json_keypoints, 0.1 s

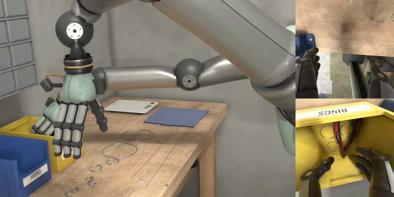R 873 -25 962, 54 12 -84, 0 99 14, 55, tips 0 -37 144, 23 36 146, 0 35 146, -23 36 147. L 518 262 1116, 0 0 -100, 0 -100 0, 126, tips 0 76 145, 23 -74 147, 0 -74 147, -23 -74 147. Camera 79 913 1412, 39 -88 -27, -92 -39 -6
{"right": {"points": [808.6, -39.1, 1062.6, 873.2, -62.0, 957.2, 872.9, 11.8, 967.4], "thumb": [0.0, -36.8, 144.4], "index": [23.0, 35.9, 146.2], "middle": [0.0, 35.4, 146.5], "ring": [-23.0, 35.6, 146.6]}, "left": {"points": [518.6, 262.6, 1235.8, 518.4, 189.4, 1115.8, 518.4, 335.5, 1115.7], "thumb": [0.0, 75.7, 144.9], "index": [23.0, -74.1, 146.5], "middle": [0.0, -74.1, 146.5], "ring": [-23.0, -74.1, 146.5]}}

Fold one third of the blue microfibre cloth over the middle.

{"right": {"points": [785.6, -39.9, 1065.4, 849.9, -62.9, 959.9, 849.6, 11.4, 970.1], "thumb": [0.0, -37.2, 144.4], "index": [23.0, 35.5, 146.2], "middle": [0.0, 35.5, 146.5], "ring": [-23.0, 36.0, 146.6]}, "left": {"points": [518.5, 261.6, 1235.7, 518.4, 188.7, 1115.7, 518.4, 334.8, 1115.8]}}
